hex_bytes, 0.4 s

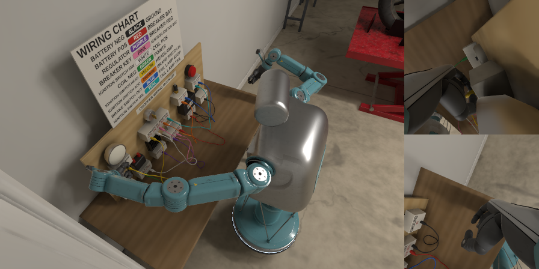R 228 960 1174, -78 41 -48, 17 87 47, 10, tips 17 29 107, 18 65 108, 7 43 74. L -385 896 543, 24 31 92, 2 -95 32, 3, tips 16 -33 106, 19 -58 109, 6 -45 63. Base. Camera 1927, -5 78 62, 100 6 0

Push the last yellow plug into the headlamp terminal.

800800800800800800E48800800800800800800800800800800800800800800800DD880D8388077EB7977F9800804855800800800
